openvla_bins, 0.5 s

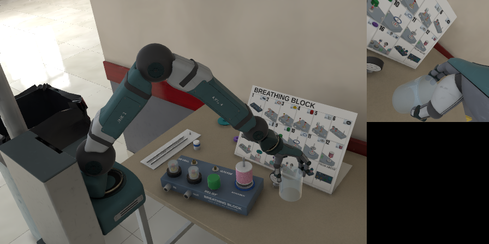R 346 172 1200, 16 90 39, 94 -26 20, 65, tips 15 8 124, 21 88 126, 4 87 125. Base. Camera 996, -12 -83 -54

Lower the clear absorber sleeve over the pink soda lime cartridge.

98 77 117 127 121 122 132 128 128 128 128 128 128 128 128 128 128 128 128
